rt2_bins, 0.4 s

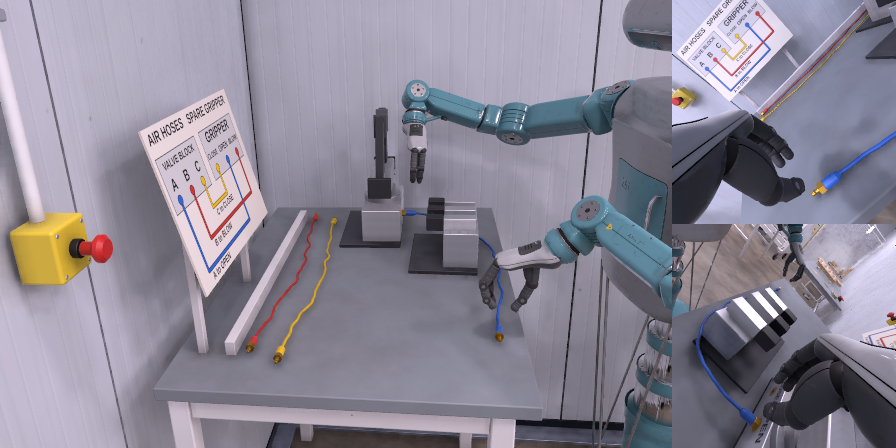R 513 -421 1036, 5 -1 -100, 14 99 0, 26, tips 15 26 125, 21 67 126, 4 67 125. L 435 160 964, 20 -5 -98, -95 22 -21, 26, tips 15 -26 124, 21 -67 125, 4 -67 125. Base. Camera 735 1157 1520, 0 -93 -36, -100 2 -5

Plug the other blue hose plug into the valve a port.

0 128 128 128 128 128 128 185 128 128 128 128 128 128 128 128 128 128 117 102 142 158 129 187 128 128 128 128 128 128 128 128 128 128 128 128
